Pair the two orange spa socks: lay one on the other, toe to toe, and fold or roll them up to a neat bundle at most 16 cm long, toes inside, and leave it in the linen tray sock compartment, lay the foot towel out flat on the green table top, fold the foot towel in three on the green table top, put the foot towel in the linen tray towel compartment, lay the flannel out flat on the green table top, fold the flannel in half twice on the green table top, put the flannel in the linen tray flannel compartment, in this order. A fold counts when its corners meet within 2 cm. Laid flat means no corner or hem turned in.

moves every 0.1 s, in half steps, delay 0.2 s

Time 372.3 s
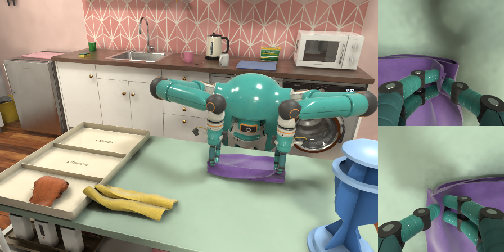C524 R524637475501600503525497597003t500490643i512511646m488510645e471580527 L585637463501600502475502403001t500509643i512491645m488491645e656580481

R492500476t500495501i500505500m500505501
R494500481t500489500i500511500m500511500
R495500487t500486500i500514500m500514500
Rt500488500m500513500
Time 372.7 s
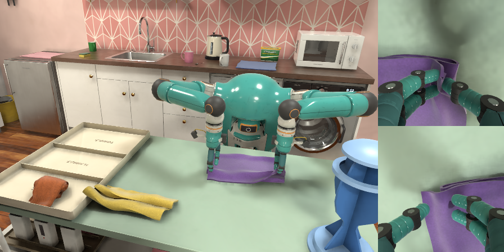C524 R523637469501600503525497597029t500476645i512522646m488522646e474581525 L585637463501600502475502403001t500509643i512491645m488491645e656580481

hold
hold
hold
R503502499505500498500t500503500i500497500m500497500
